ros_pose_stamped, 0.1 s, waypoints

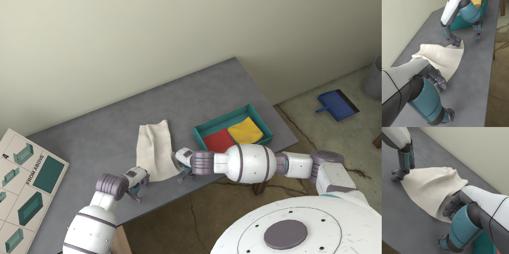R 606 -80 763, -7 0 -100, 100 2 -7, 52, tips 21 22 153, 30 94 155, 6 95 154. L 630 135 768, -8 10 -99, -62 77 13, 52, tips 21 -22 153, 30 -94 155, 6 -94 154. Base. Camera 112 144 2007, 46 -24 -85, -51 -86 -4
right_pose: {position: {x: 0.6062, y: -0.0798, z: 0.7631}, orientation: {x: -0.700, y: -0.713, z: 0.025, w: 0.025}}
right_gripper: {position: 0.0520}
right_thumb: {thumb_x: 0.0208, thumb_y: 0.0220, thumb_z: 0.1533}
right_index: {index_x: 0.0299, index_y: 0.0941, index_z: 0.1547}
right_middle: {middle_x: 0.0057, middle_y: 0.0946, middle_z: 0.1544}
left_pose: {position: {x: 0.6303, y: 0.1354, z: 0.7681}, orientation: {x: 0.333, y: -0.941, z: -0.062, w: 0.021}}
left_gripper: {position: 0.0516}
left_thumb: {thumb_x: 0.0210, thumb_y: -0.0223, thumb_z: 0.1533}
left_index: {index_x: 0.0298, index_y: -0.0942, index_z: 0.1548}
left_middle: {middle_x: 0.0057, middle_y: -0.0944, middle_z: 0.1542}
base: {forward: 0.0000, left: 0.0000, turn_left: 0.000}

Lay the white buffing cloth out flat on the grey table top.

right_pose: {position: {x: 0.6062, y: -0.0799, z: 0.7633}, orientation: {x: -0.700, y: -0.713, z: 0.029, w: 0.026}}
right_gripper: {position: 0.0525}
right_thumb: {thumb_x: 0.0209, thumb_y: 0.0221, thumb_z: 0.1533}
right_index: {index_x: 0.0301, index_y: 0.0964, index_z: 0.1553}
right_middle: {middle_x: 0.0050, middle_y: 0.0948, middle_z: 0.1549}
left_pose: {position: {x: 0.6318, y: 0.1343, z: 0.7700}, orientation: {x: 0.342, y: -0.938, z: -0.061, w: 0.022}}
left_gripper: {position: 0.0518}
left_thumb: {thumb_x: 0.0211, thumb_y: -0.0223, thumb_z: 0.1533}
left_index: {index_x: 0.0307, index_y: -0.0939, index_z: 0.1552}
left_middle: {middle_x: 0.0057, middle_y: -0.0941, middle_z: 0.1543}
base: {forward: 0.0000, left: 0.0003, turn_left: 0.000}
